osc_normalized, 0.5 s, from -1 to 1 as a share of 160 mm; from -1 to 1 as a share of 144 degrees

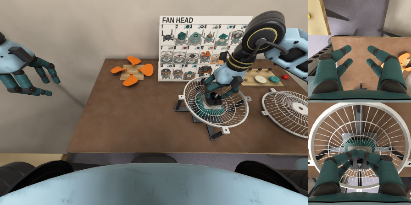R 383 -245 113, 1 -1 -100, 0 -100 1, 0, tips 18 -10 124, 19 0 121, -19 30 131, -19 -30 131. L 344 348 196, 0 0 -100, 100 0 0, 36, tips 18 26 131, 19 -26 131, -19 -26 131, -19 26 131. Base. Head 0 57. Camera 122 0 444, 54 0 -84, 0 -100 0

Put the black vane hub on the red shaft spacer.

[0.000, 0.000, 0.000, 0.000, 0.000, 0.000, -0.06, 0.000, -0.246, 0.069, 0.000, 0.327, 0.114, 0.000, 0.368, 0.172, 0.000, -0.370, 0.172, 0.000, 0.000, 0.000, 0.000, 0.000, 0.000, 0.36, 0.000, 0.000, 0.000, 0.000, 0.000, 0.000, 0.000, 0.000, 0.000, 0.000, 0.000, 0.000, 0.000, 0.000, 0.000, 0.000, 0.000]
